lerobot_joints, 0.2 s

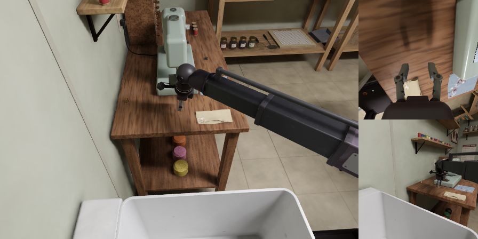R joints 42 191 170 -7 -76 -33, 692 -615 809, 10 -25 -96, -15 -96 24, 40. Torso joints 497. Camera 725 120 1466, -2 -70 -71, -100 5 -2
{"j1.pos": 42.2, "j2.pos": 191.0, "j3.pos": 169.9, "j4.pos": -7.0, "j5.pos": -75.8, "j6.pos": -33.3, "grip.pos": 57, "t1.pos": 497.0}

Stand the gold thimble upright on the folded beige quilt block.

{"j1.pos": 41.6, "j2.pos": 214.5, "j3.pos": 193.7, "j4.pos": -4.2, "j5.pos": -75.2, "j6.pos": -30.5, "grip.pos": 57, "t1.pos": 497.0}
